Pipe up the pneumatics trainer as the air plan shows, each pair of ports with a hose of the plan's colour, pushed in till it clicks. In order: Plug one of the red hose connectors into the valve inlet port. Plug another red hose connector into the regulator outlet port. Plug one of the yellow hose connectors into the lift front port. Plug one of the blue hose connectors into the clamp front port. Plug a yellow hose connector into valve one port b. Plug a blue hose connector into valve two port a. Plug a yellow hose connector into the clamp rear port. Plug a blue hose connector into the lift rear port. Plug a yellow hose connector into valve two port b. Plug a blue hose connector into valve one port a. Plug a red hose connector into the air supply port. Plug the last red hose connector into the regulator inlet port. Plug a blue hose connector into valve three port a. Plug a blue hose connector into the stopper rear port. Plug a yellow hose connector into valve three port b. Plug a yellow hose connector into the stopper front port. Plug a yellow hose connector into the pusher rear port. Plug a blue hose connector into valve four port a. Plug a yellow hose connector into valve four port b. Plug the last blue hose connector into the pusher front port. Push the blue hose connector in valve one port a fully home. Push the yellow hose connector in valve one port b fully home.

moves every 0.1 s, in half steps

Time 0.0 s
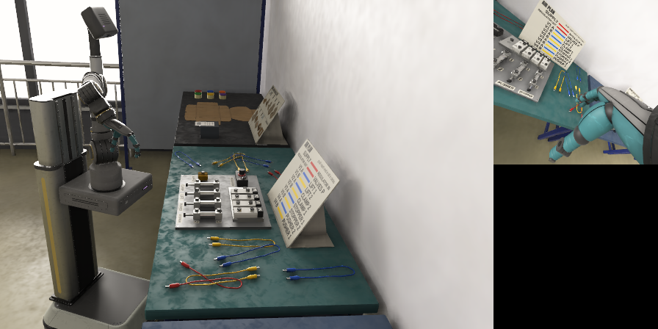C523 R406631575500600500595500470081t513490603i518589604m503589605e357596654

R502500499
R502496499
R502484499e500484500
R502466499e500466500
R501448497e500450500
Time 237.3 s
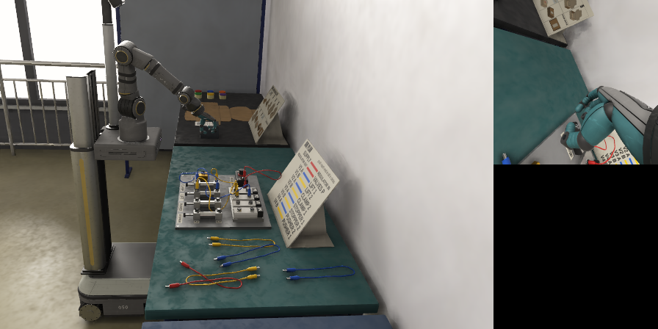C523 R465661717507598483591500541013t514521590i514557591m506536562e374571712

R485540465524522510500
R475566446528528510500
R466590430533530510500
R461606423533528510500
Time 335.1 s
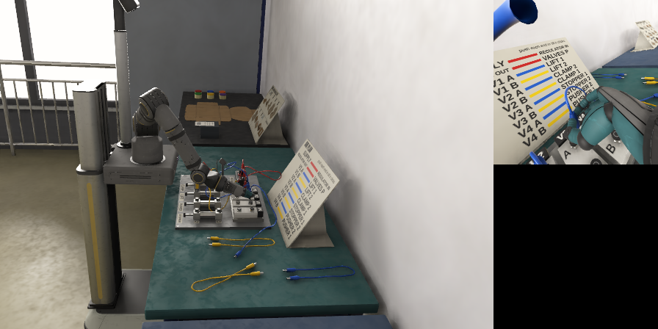C523 R516684613573546550557500418002t515528590i516547591m505538552e423600614

R504514509505500491500
hold
hold
hold
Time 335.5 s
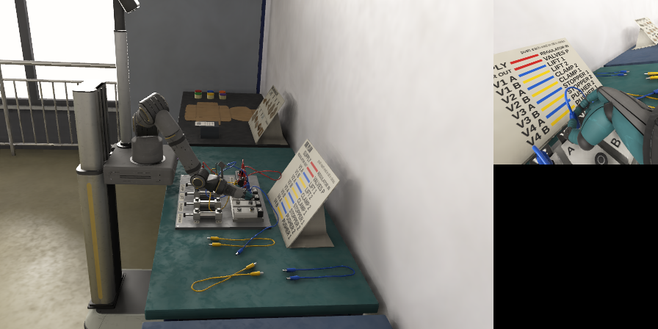C523 R517685614575542551557500418002t515528590i515547591m505538552e424603612

hold
hold
hold
hold
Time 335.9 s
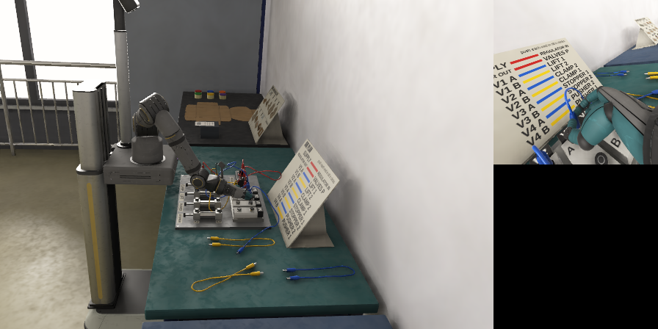C523 R517685614575542551557500418003t515528590i515547591m505538552e424603612

R503500501
hold
hold
hold
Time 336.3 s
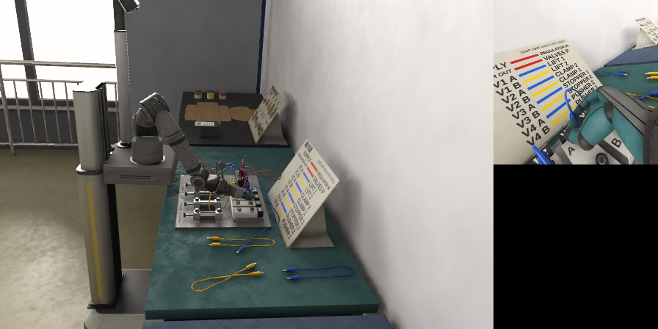C523 R517686614574542551557500418003t515528590i515548591m505538552e424603612

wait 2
R500500504498500505500
R499500509498500510500
R500500511496500510500
R500502511496500510500
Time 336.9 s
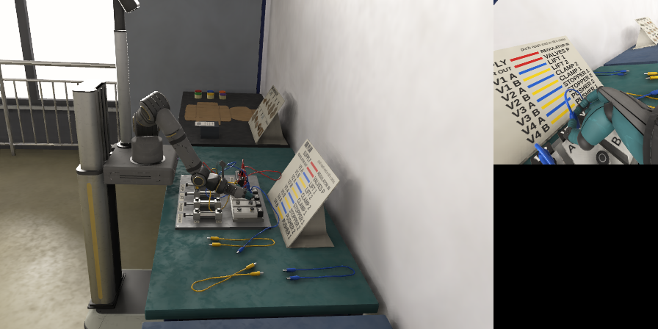C523 R517686615573545551557501418003t515528590i515548591m505538552e425601614

hold
hold
hold
hold
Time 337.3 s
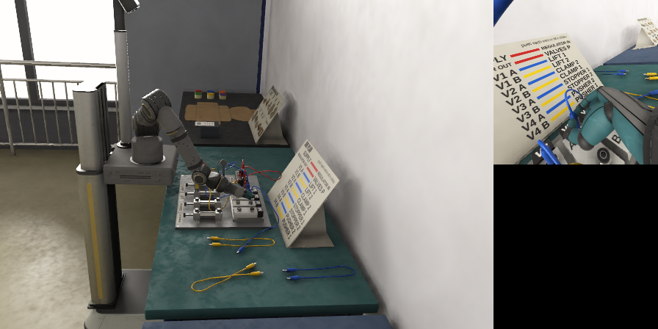C523 R517686615572548550557502418003t515528590i515548591m505538552e425600615

hold
R503500501
R504502498
R504504498
R502506499
R500506500
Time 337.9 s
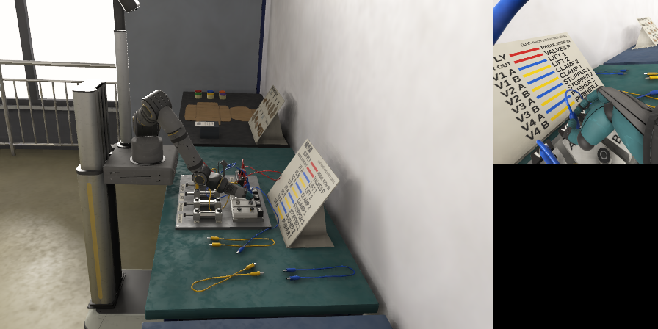C523 R517687615572548550557502418003t515528590i515548591m505538552e426600615

R500506500
R500506500
R502506499
hold
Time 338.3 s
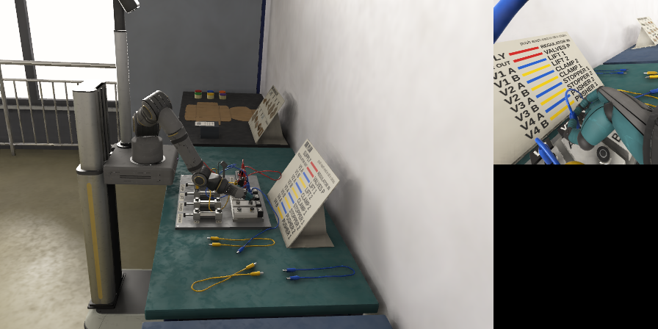C523 R517688615572548550557501418003t515528590i515548591m505538552e426601614

hold
Ri502490494m500499500
R501502502t501511495i503489493
Rt501513494i503487492
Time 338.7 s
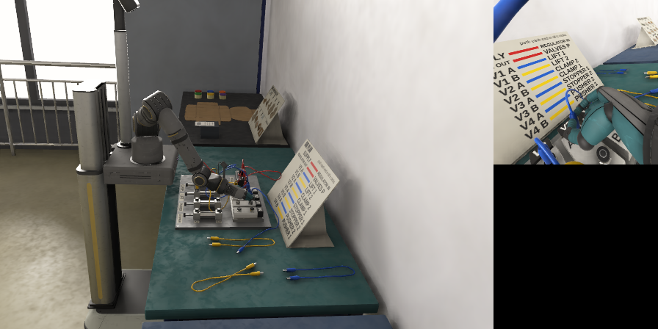C523 R517688615572548550557501418002t515528590i515548591m505538552e426601614

Rt501515492i503486490
Rt502518490i504483488
R500506500t502520488i504482486
R500510500i504481486
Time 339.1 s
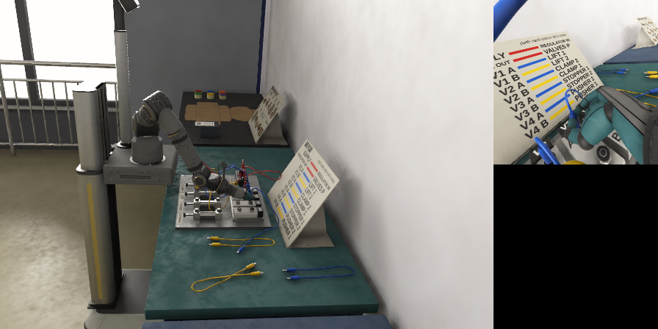C523 R517688615572548550557501418002t515528590i516548591m505538552e426601614

R500514500
R501518502t502520488
R501518502
R501520502
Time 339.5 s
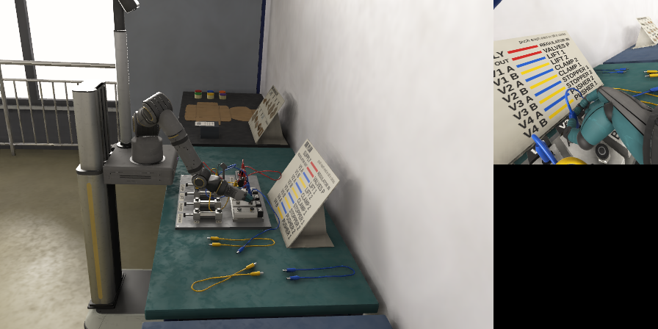C523 R517689615572548550557501418002t516528590i516548591m505538552e427602614

hold
hold
hold
hold
hold
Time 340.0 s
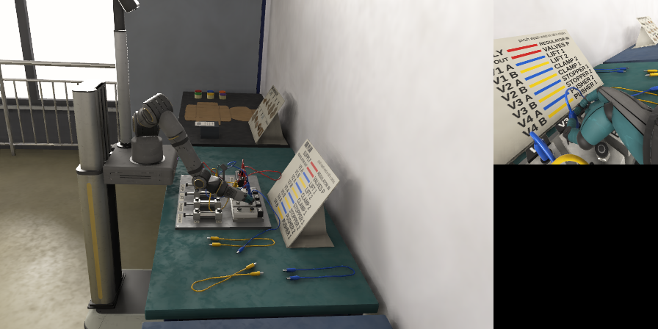C523 R517690615572548550557501418002t516528590i516548591m505538552e427603613

R501506502
R501504502
R501500502
R501498502
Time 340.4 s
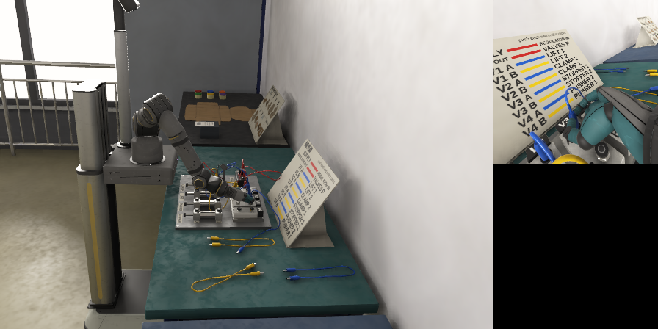C523 R517690615572548550557501418002t516528590i516548591m505538552e427603614

hold
hold
Rt501517490i504484488
Rt500513494i502487492m500501499
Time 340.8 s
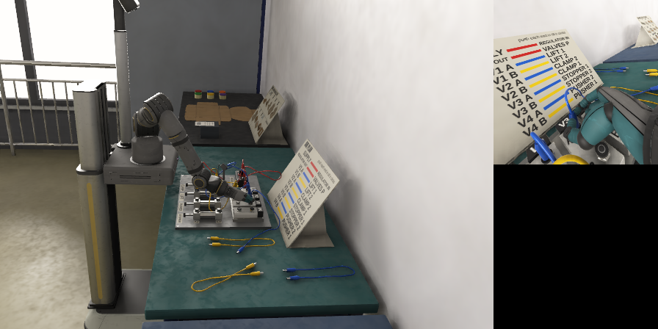C523 R517690615572548550557502418002t515528591i516548592m505538552e427603614

Rt500509496i502490494
hold
Rm500500501
hold
Rt500507496i500492495
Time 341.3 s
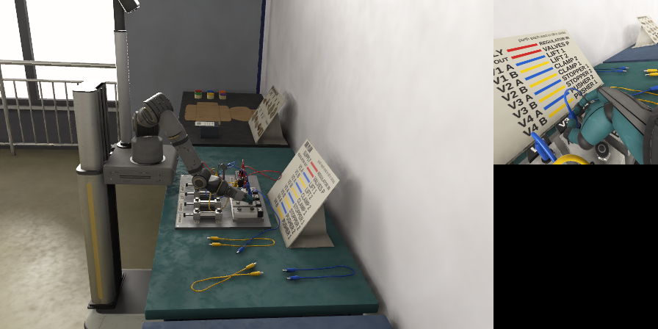C523 R517690615572548550557502418002t515528591i517547592m505538552e427603614

Rt500503499i500497499m500500499
Rt500499500i500501500
Rt501499500
Rt500498500i500502500
Rt500497500i500503500
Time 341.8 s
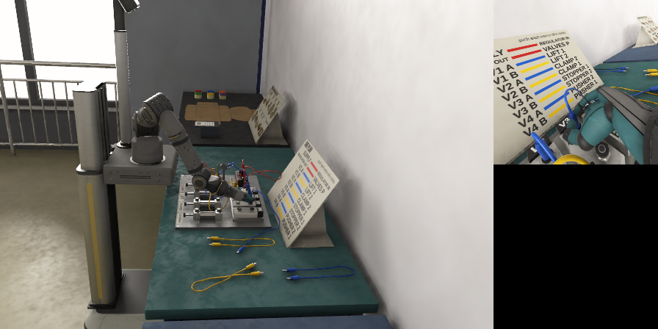C523 R517690615572548550557502418005t515526591i516549592m505538551e427603614

Rt500494500i500507500m500499502
Rt499494501i499508500m500498506
Rt499497500m500499507
Ri498503500m500499507
